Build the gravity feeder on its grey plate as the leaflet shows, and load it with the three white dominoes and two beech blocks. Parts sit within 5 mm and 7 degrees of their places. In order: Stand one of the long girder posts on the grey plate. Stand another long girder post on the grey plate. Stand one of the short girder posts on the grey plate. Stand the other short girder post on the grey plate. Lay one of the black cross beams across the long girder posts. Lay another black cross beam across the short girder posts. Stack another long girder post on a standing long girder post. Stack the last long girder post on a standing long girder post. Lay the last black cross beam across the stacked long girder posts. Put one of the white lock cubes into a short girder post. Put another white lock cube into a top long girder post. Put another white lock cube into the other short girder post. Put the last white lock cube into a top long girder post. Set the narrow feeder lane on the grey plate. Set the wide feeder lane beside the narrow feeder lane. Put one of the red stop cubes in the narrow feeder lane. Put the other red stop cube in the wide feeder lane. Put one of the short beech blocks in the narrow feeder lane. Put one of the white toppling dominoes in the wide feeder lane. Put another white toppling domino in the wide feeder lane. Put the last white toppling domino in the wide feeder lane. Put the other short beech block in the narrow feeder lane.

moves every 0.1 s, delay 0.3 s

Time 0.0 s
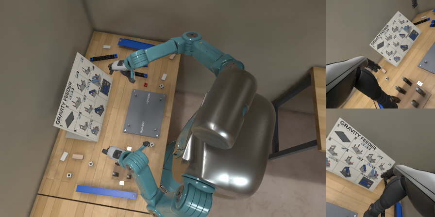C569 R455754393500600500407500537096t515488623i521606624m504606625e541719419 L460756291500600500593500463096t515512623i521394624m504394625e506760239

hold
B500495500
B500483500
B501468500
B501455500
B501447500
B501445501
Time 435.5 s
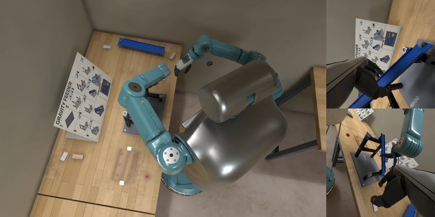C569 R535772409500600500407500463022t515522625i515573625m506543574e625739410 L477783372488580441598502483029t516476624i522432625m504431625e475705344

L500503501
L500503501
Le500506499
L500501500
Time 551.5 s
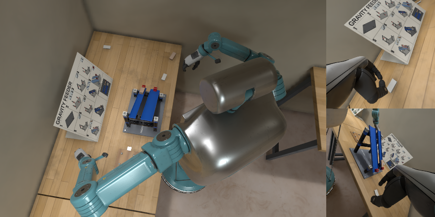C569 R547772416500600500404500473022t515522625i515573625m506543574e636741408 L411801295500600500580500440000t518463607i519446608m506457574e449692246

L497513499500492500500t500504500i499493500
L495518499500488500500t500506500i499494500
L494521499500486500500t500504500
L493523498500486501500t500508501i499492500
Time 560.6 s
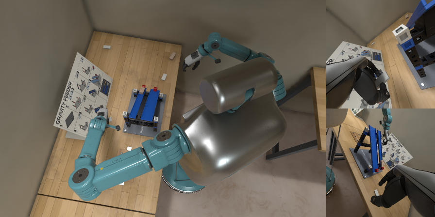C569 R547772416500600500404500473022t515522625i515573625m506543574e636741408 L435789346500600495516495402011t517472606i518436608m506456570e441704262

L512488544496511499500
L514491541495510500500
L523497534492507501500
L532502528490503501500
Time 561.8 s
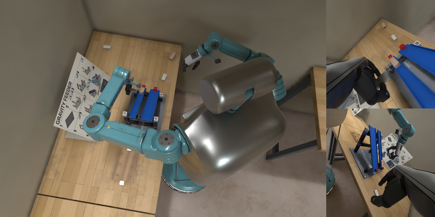C569 R547772416500600500404500473022t515522625i515573625m506543574e636741408 L465784387493592461488461409011t517472606i518436608m506456570e443718316

L532507514492501501500
L528508503496500501500
L526509494e507503507
L526508491
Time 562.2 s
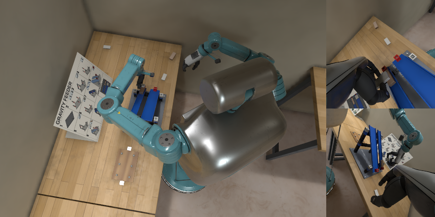C569 R547772417500600500404500473022t515522625i515573625m506543574e636741408 L480786395490584447487446417011t517472606i518436608m506456570e455720335

L524507491
L521509490
L512509492499500499500
L505509494
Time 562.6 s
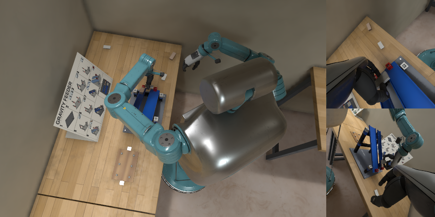C569 R547772416500600500404500473022t515522625i515573625m506543574e636741408 L491789394489582444488443419011t517472606i518436608m506456570e459722339

L501509494
L501509493
L501508494
L500506496
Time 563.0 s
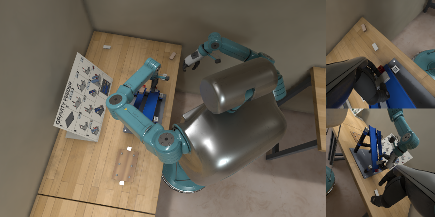C569 R547772416500600500404500473022t515522625i515573625m506543574e636741408 L497793390490581443488442419011t517472606i518436608m506456570e460725339

hold
hold
L500500500
hold
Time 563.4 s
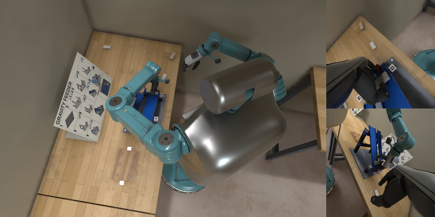C569 R547772416500600500404500473022t515522625i515573625m506543574e636741408 L497796388490582443488442419011t517472606i518436608m506456570e460726337

hold
L500500499
L500499497
L499498495501500501500
L499497494
L499497494
L499497494500501500500
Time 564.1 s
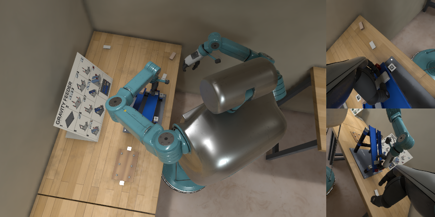C569 R547772416500600500404500473022t515522625i515573625m506543574e636741408 L497797387490582443488442419011t517472606i518436608m506456570e459726337

L499497496
L499498497
L499500498
L500501498
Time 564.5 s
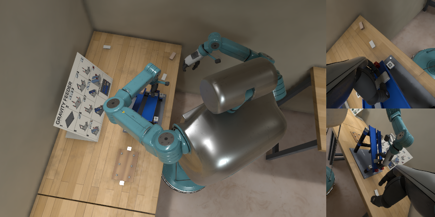C569 R547772416500600500404500473022t515522625i515573625m506543574e636741408 L496795385489582444488443419011t517472606i518436608m506456570e457726335

L500501498
L500501498
L499502498
L499503498
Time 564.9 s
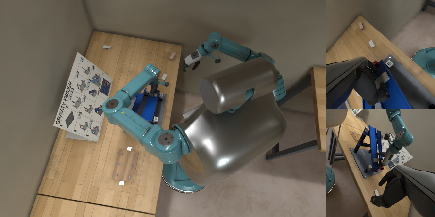C569 R547772416500600500404500473022t515522625i515573625m506543574e636741408 L496795384489582444487443419011t517472606i518436608m506456570e457726334

L500503498
hold
L500501500
hold
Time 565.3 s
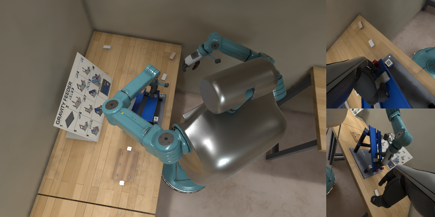C569 R547772416500600500404500473022t515522625i515573625m506543574e636741408 L496796383489582444487443419011t517472606i518436608m506456570e456726333

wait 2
L501500500
L502500499
L502500499
L501500500
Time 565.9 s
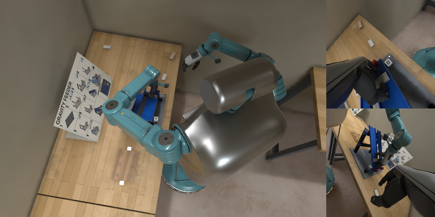C569 R547772416500600500404500473022t515522625i515573625m506543574e636741408 L496796383489582444487443419011t517472606i518436608m506456570e456726333

hold
hold
hold
L501501500
L500502499
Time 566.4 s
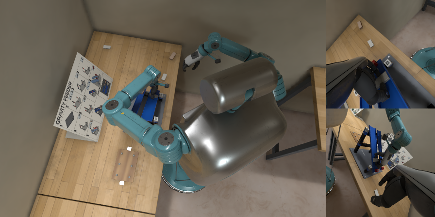C569 R547772416500600500404500473022t515522625i515573625m506543574e636741408 L496796383489582444487443419011t517472606i518436608m506456570e457727333

hold
hold
hold
Li500501500
Li500501500
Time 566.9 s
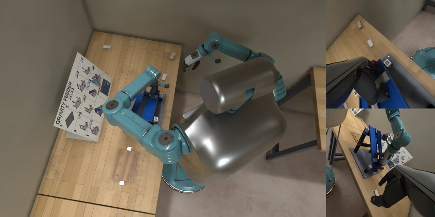C569 R547772416500600500404500473022t515522625i515573625m506543574e636741408 L496797383489582444487443419011t517472606i518436608m506456570e457727333

Lt500501500i500499500
Lt500502500i500498500
Lt500503500i500497500
Lt500504500i500497500
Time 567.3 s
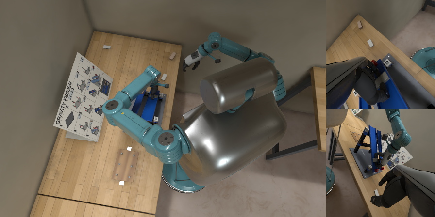C569 R547772416500600500404500473022t515522625i515573625m506543574e636741408 L496797383489582444487443419011t517472606i517435608m506456570e457727333

Lt500502500i500497499m500500501
Lm500500503
Lm500500503
L501498501m500500503
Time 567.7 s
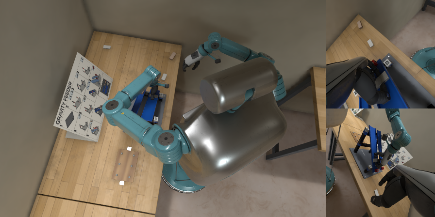C569 R547772416500600500404500473022t515522625i515573625m506543574e636741408 L496797383489582444487443419017t517476606i517432608m506456570e457727333

L501497502
L500497503
L500497503
L500496503
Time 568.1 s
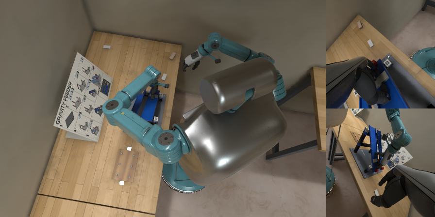C569 R547772416500600500404500473022t515522625i515573625m506543574e636741408 L497796383489582444487443419017t517476606i517430607m506457573e457727333

L500495503
L500494504
L501492506t499501500i499499500
L502489508
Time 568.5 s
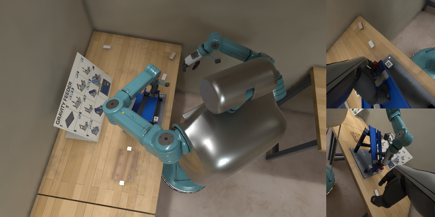C569 R547772416500600500404500473022t515522625i515573625m506543574e636741408 L497795384489582444487443419017t517476606i517430607m506456574e457726334

L502487509t500502500
L501487509
L501488507i500499500
L501491505
